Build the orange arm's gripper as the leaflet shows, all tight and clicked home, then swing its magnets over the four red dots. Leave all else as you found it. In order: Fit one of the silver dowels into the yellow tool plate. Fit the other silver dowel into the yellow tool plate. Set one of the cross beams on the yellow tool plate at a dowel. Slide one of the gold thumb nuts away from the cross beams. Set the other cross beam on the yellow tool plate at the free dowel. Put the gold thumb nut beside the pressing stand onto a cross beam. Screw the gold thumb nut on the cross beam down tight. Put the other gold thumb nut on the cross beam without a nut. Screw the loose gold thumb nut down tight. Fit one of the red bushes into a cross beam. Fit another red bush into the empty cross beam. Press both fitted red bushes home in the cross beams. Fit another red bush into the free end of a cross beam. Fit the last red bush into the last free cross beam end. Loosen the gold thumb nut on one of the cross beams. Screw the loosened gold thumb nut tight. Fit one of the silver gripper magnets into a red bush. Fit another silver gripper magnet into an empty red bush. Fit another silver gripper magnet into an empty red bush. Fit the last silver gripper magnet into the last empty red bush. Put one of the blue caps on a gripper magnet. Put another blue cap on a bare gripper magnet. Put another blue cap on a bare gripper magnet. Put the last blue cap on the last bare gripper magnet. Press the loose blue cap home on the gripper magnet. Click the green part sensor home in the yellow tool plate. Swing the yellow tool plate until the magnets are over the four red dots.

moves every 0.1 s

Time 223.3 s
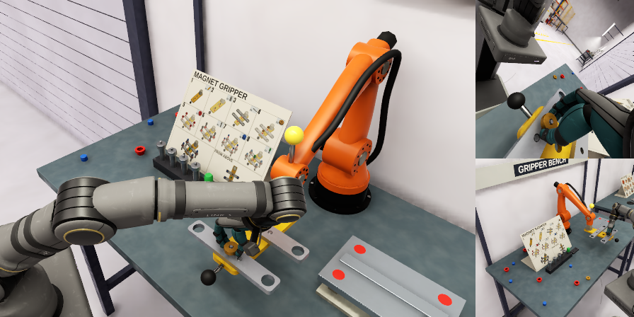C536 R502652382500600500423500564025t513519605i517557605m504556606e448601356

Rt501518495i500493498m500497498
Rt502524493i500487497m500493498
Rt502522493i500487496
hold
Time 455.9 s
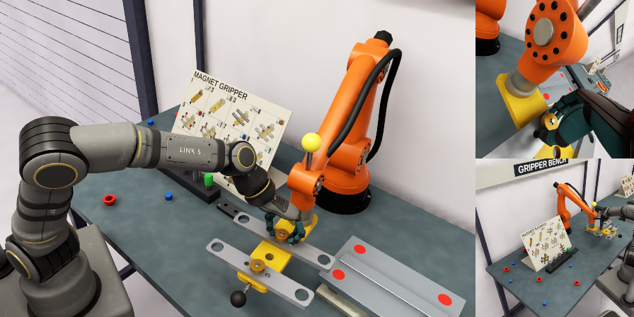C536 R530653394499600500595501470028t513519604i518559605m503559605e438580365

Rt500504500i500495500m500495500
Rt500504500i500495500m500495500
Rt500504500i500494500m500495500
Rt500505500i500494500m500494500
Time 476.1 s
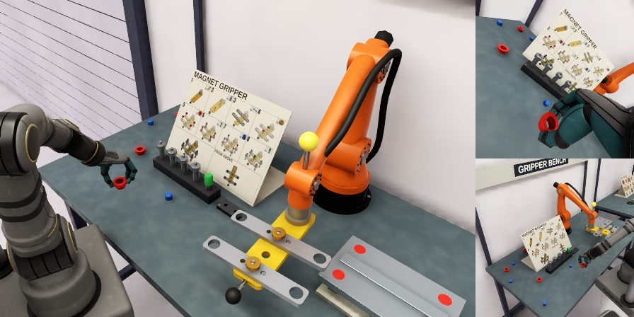C536 R427662447499600500583501556029t513516604i517558605m503558606e421576363

R533481474
R533482474
R527486480499501500500
R517492488
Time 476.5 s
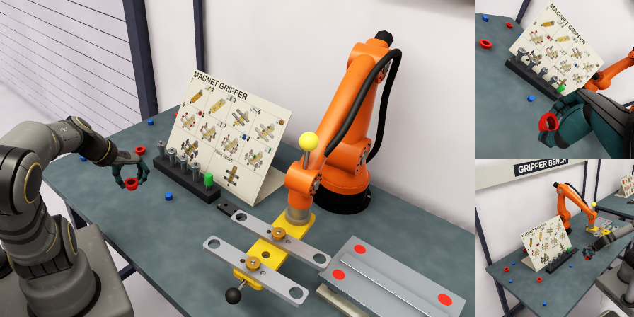C536 R437656439499600500584501555029t513516604i517558605m503558606e426580349

hold
R503499499
Re503500501
hold
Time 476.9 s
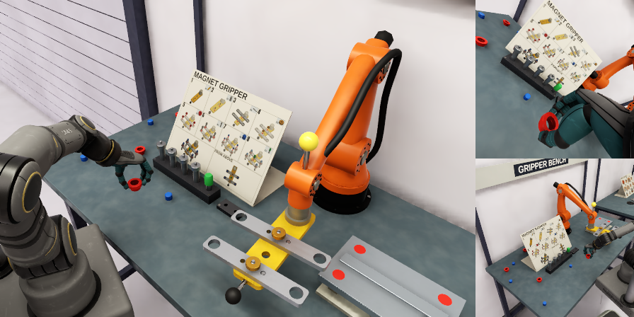C536 R439655438499600499584502554029t513516604i517558605m503558606e426581347

hold
hold
hold
R506497499
R513494498t500512498i500494499m501495498
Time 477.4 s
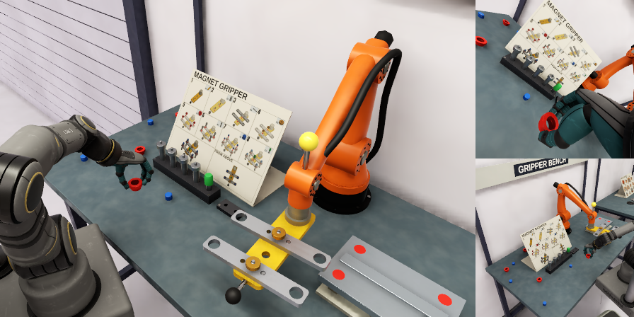C536 R439655438499600499584502554029t513516604i517558605m503558606e427581347

R523490495500501500500
R530488492
R536487489500502499500
R540486488e504510484
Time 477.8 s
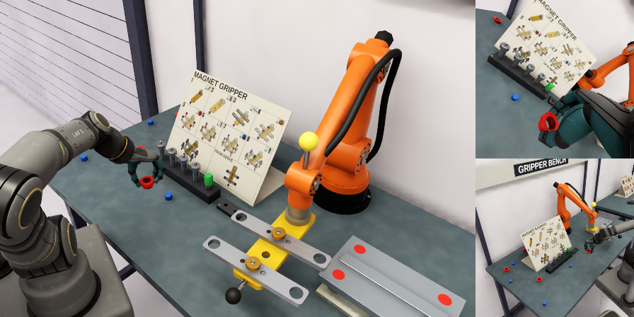C536 R448651436499600499584502554029t512516604i518558605m504558605e427583343

R542484488500502500500
R544483488
R544482488500502500500
R544483486
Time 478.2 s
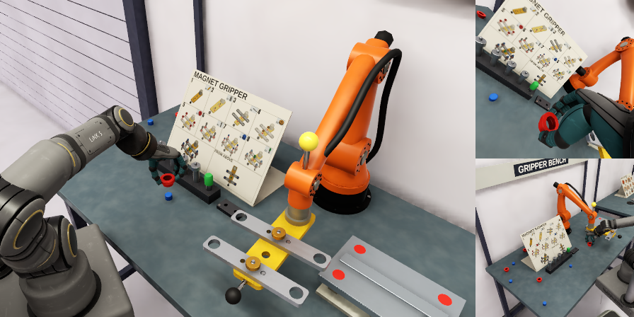C536 R464645431498600499585502552029t512516604i518558605m504558605e429586339

R543485483500502499500e503506491
R543489479
R540492475
R536495472
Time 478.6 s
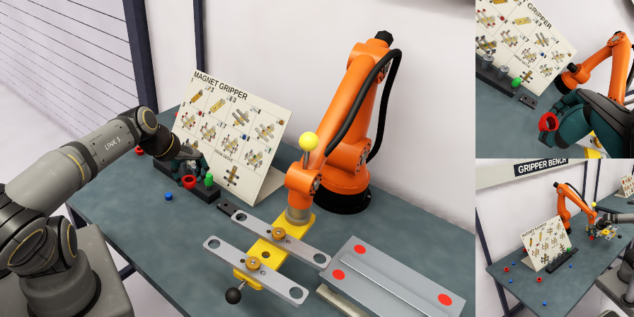C536 R476642426499600499586501551029t512516604i518558605m504558605e429588336

R533496470e501514483
R532497468
R532497467
R532498467
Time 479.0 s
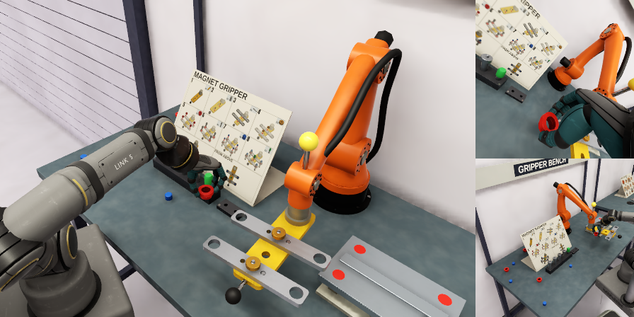C536 R488640414499600499586501551029t512516604i518558605m504558605e429593330

R533497468e503513487
R534497468
R535497467
R534498465
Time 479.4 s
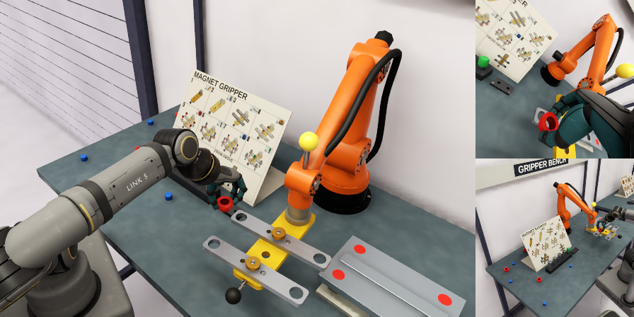C536 R500639403499600499586501551029t512516604i518558605m504558605e431597326

R533500463e505514490
R532500462
R531500462
R529499462e506514491
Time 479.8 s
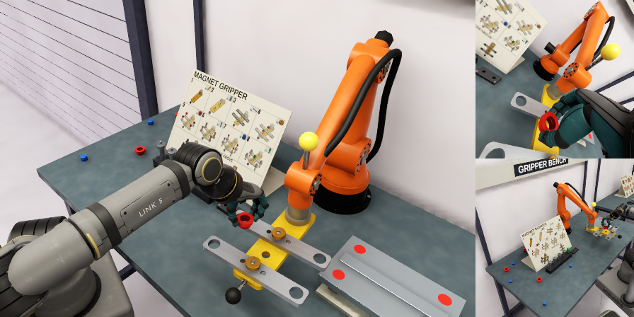C536 R510639391499600500586501551029t512516604i518558605m504558605e432601323

R529500462
R530501461
R531501462
R530501462e511514497
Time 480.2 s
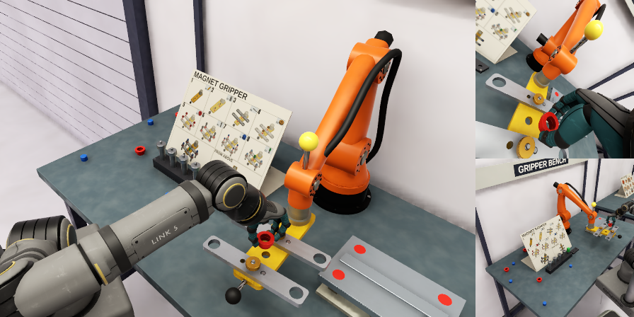C536 R520639378499600499586501551029t512516604i518558605m504558605e435606320

R528501462
R527503462
R526508464t502512498i500493498
R524514469
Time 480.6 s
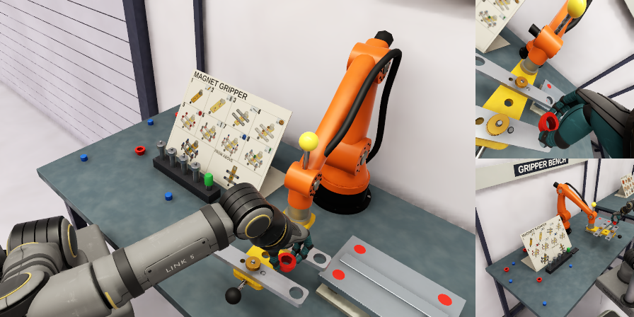C536 R529641365499600500586501551029t513516604i518558605m504558605e438610320

R519520477
R514521485
R507519492
R503515497
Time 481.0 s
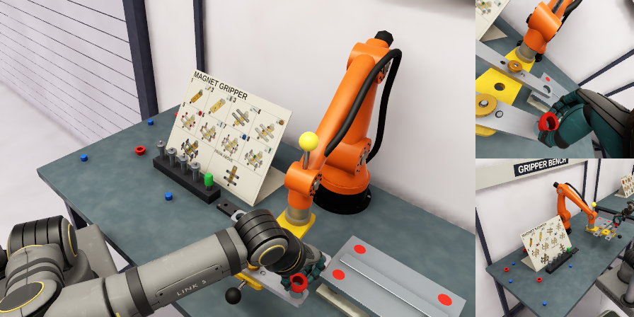C536 R533648360499600499586501551029t513516604i518557605m504557605e441614319

R500509500
Re501504498
hold
hold
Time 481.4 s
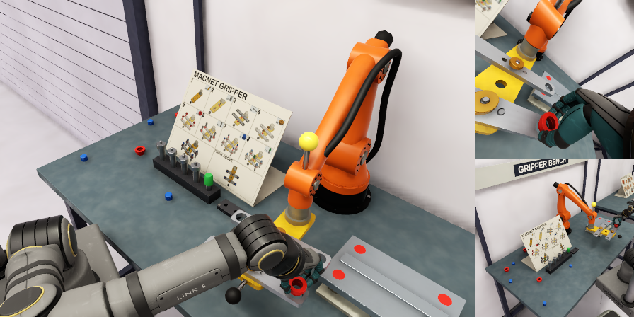C536 R533649360499600499586501551029t513516604i518557605m504557605e441615318

hold
hold
hold
hold
R500500501
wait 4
R501501501
R501501500
R501502500
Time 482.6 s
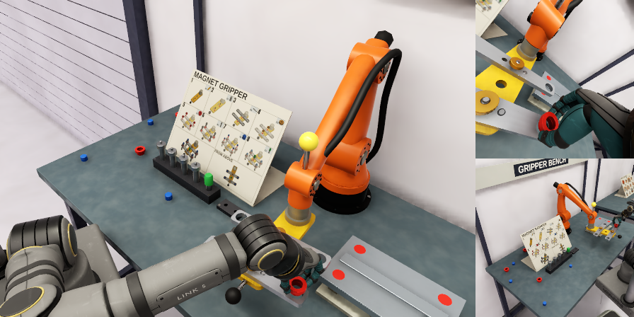C536 R533650360499600499586501551029t513516604i518557605m504557605e441616318

R500502499
R500502500
hold
R500501501
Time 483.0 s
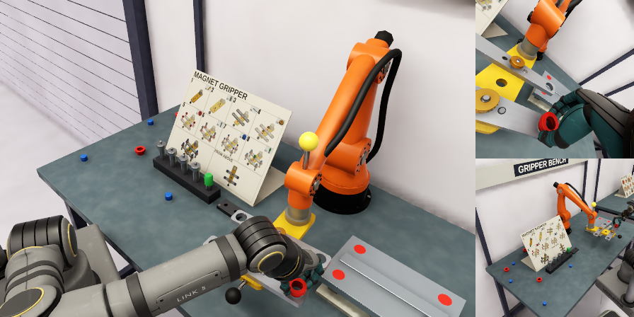C536 R533650360499600499586501551029t513516604i518557605m504557605e440616318

hold
hold
R500500500
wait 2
R501500500
R502501500
hold
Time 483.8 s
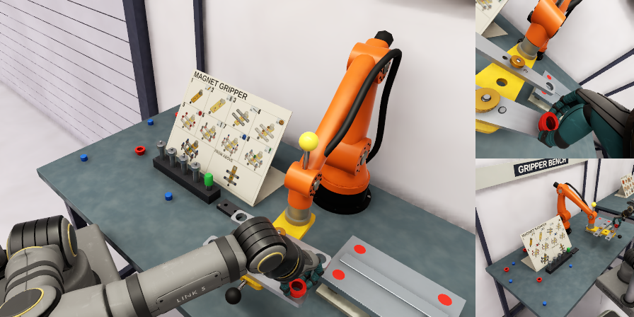C536 R533651360499600499586501551029t513516604i518557605m504557605e440616318

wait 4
R500500501
R500501501
R500502501
Re499496501
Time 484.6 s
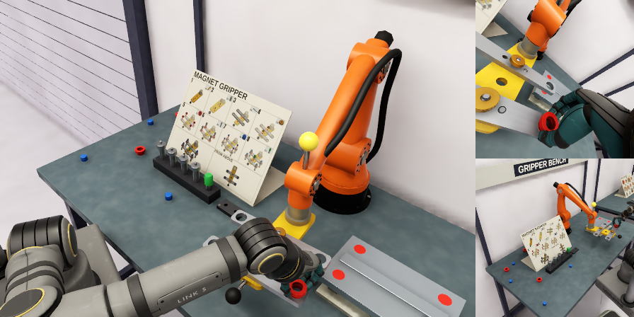C536 R533651360499600499586501551029t513516604i518557605m504557605e441616318

R500502501
hold
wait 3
R501500500
R501502500
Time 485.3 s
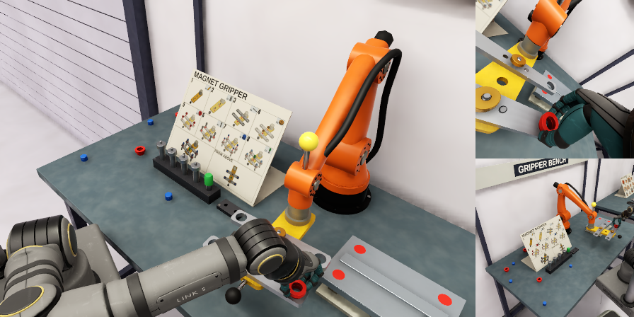C536 R533652360499600499586501551029t513516604i518557605m504557605e440615318

R501503501
hold
hold
R501501501
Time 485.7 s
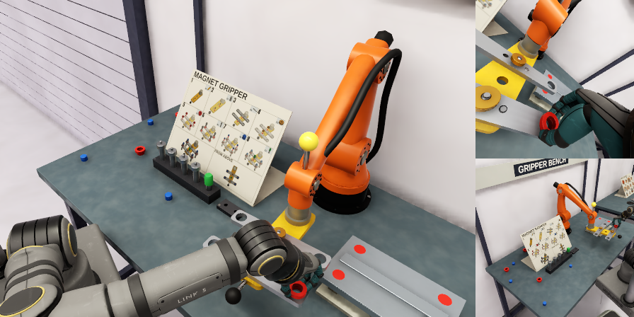C536 R533653360499600499586501551026t514518604i518556605m504557605e440615318

Rt500511498
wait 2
Rt500508498i499496499m500497499
Rt500503500i500499500m500499500
Rt500499500i500501500m500501500
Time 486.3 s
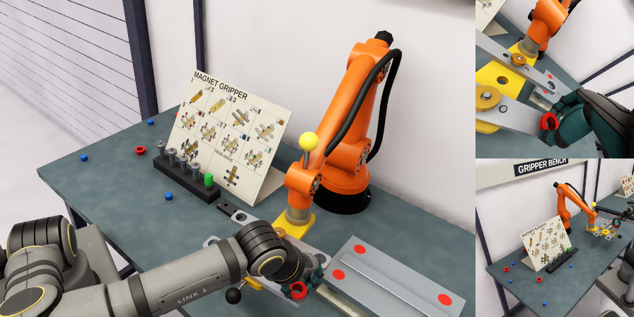C536 R534653360499600499586501551027t513517604i518556605m504557605e440615318

Rt500499500i500502500m500502500
Rt500498500i500502500m500502500
Rt500498500i500503500m500503500
Rt500495500i500507500m500507500
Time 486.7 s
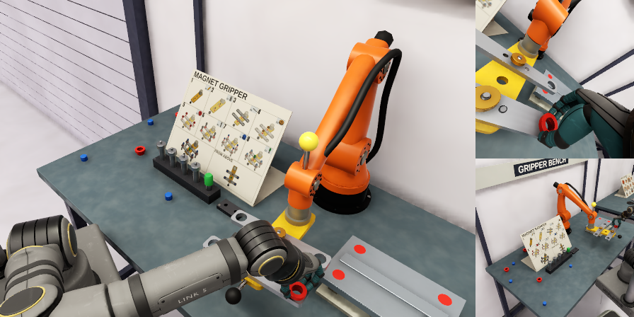C536 R534653360499600499586501551032t513514604i518559605m504559605e440615318

Rt500495500i500509500m500509500
Rm500508500
Rt500498500i500505500
hold
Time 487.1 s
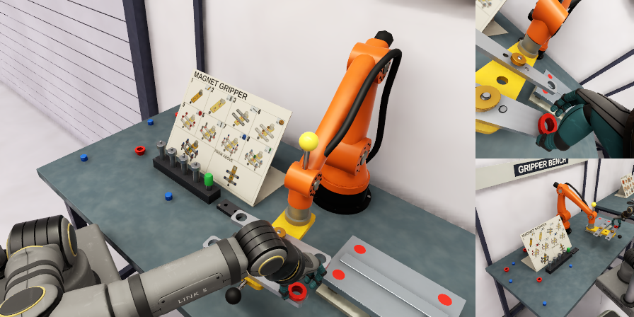C536 R534653360499600499586501551045t513510604i518568605m504568605e440615318

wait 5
R499498500
R499496500
R498493500
R498491500
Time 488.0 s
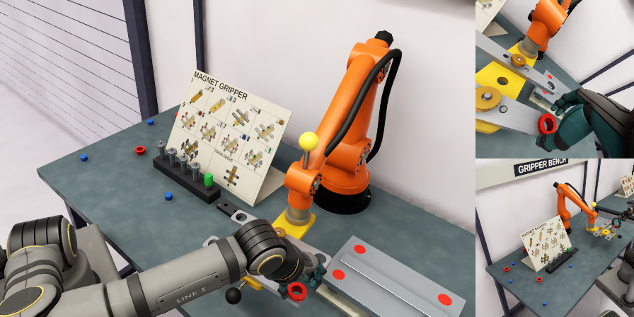C536 R533652360499600499586501551046t513510604i518568605m504569605e440615318

R499490500
R499491500
R500493500
hold
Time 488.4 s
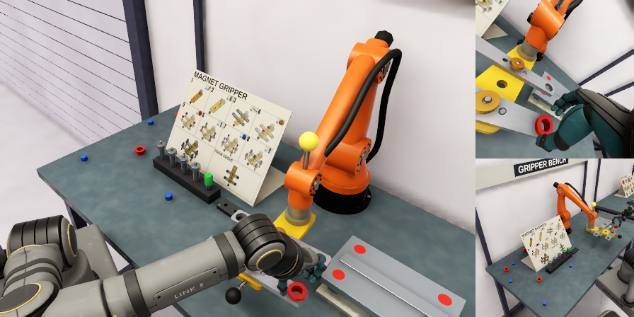C536 R533649360499600499586501551046t513510604i518568605m504569605e440614318

R501498500
hold
hold
Rt500504500i500497500m500497500
Rt500510500i500491500m500492500
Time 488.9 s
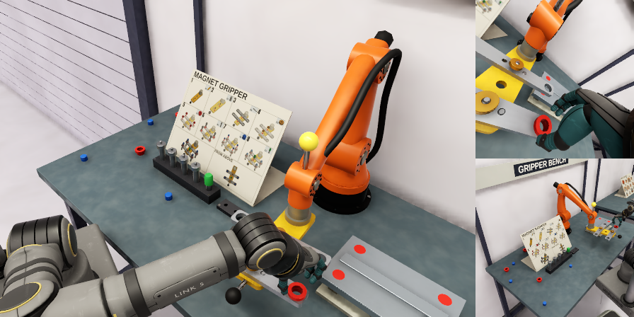C536 R533648360499600499586501551043t513511605i518567605m504567605e440614318

Rt500513500i500488500m500488500
Rt500512500i500488500m500488500
Rt500501500i500499500m500499500
Rt501510498i499494499m500497499
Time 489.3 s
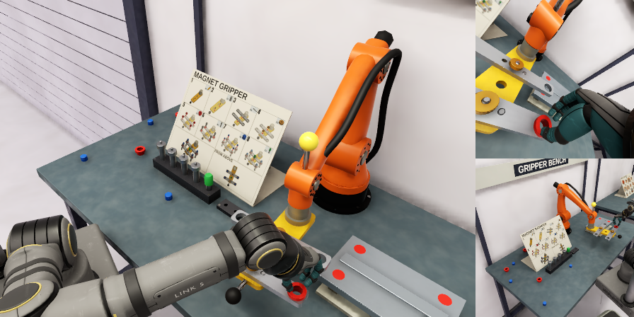C536 R533648360499600499586501551021t513522605i518556605m504556605e440614318

Rt500503500i500497500m500496500
Rt500506499m500497500
Rt501513496i500492498m500495499
Rt499499500i500501500m499500500
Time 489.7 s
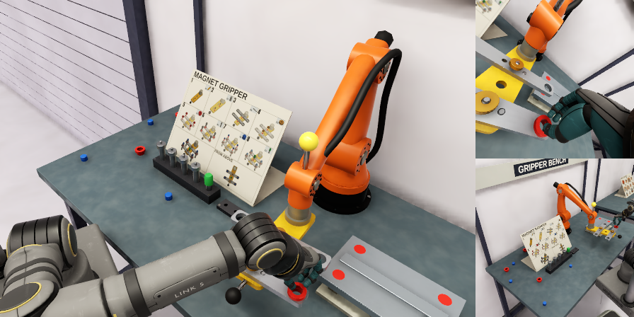C536 R533648360499600499586501551008t514532603i518550604m504553605e440614318

Rt500506498i499496499m500497499
Rt499493503i500503502m500500501
Rt500503500i500498500m500499500
Rt501510497i500493498m500496499
Rt500497500i500501500m500500501
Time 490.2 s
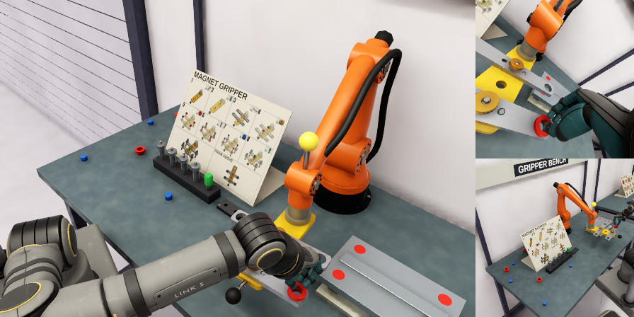C536 R533648360499600499586501551009t513530604i518551605m504552605e440614318

Rm500501501
hold
Rm500501500
Rt500498501
